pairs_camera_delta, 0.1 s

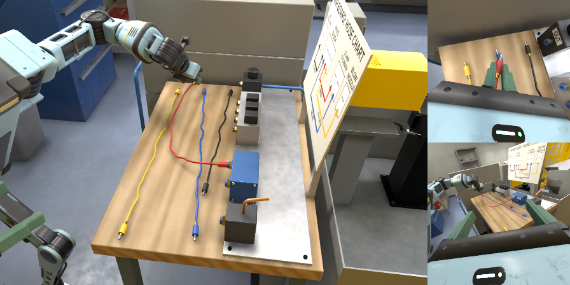R -324 101 572, 60 -44 66, 80 33 -50, 110. L -66 -224 1260, 35 25 90, 84 36 -42, 13. Base. Camera 700, 1 -78 -63

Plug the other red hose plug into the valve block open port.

R: position x=+0 y=+0 z=+0 | L: position x=+9 y=+14 z=-29 rotation rx=-0.1 ry=+7.8 rz=+6.3 grip=-13 | base forward=+0 left=+0 turn_left=+0.0
